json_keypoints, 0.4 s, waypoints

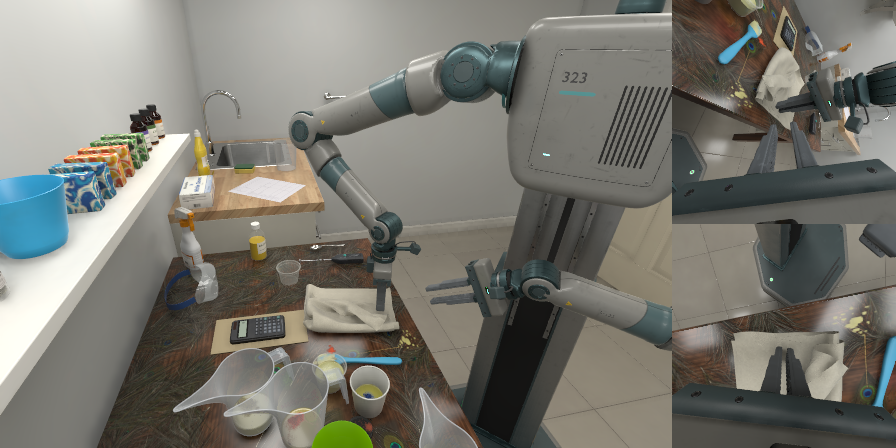R 123 -379 816, 0 1 -100, 91 43 0, 8. L 110 -233 912, 0 -85 -53, -17 -52 83, 24. Camera 862 -38 1508, -73 -50 -46, -56 83 0
{"right": {"points": [123.4, -379.6, 936.1, 110.6, -384.8, 816.1, 136.1, -372.8, 816.1]}, "left": {"points": [110.1, -131.7, 976.0, 106.1, -245.0, 930.7, 113.6, -221.7, 893.6]}}

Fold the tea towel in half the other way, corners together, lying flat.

{"right": {"points": [117.9, -382.7, 931.2, 106.6, -387.4, 811.3, 127.4, -377.6, 811.1]}, "left": {"points": [110.1, -132.0, 976.1, 106.2, -245.3, 930.8, 113.7, -222.0, 893.7]}}
